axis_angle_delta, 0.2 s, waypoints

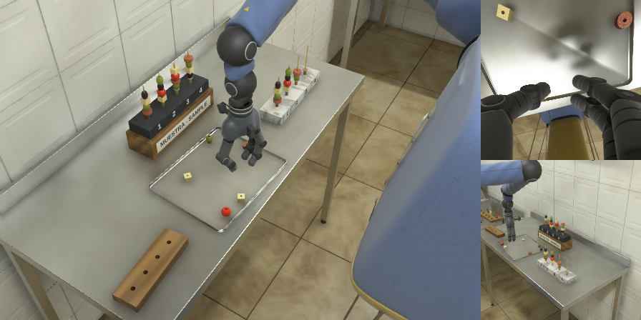R 597 -124 103, 0 -1 -100, -29 -96 1, 30, tips 0 -27 176, 15 26 178, -15 26 178. Base. Camera 46 667 1070, 41 -58 -71, -82 -58 0

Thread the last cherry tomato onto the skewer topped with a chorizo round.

position: -1.1 5.1 -1.7; rotation: 0.05 0.00 1.00 8.0; gripper: 3.1; thumb: 0.0 -0.1 0.0; index: 0.0 0.0 0.0; middle: 0.0 0.1 0.0
base: 0.0 0.0 0.0
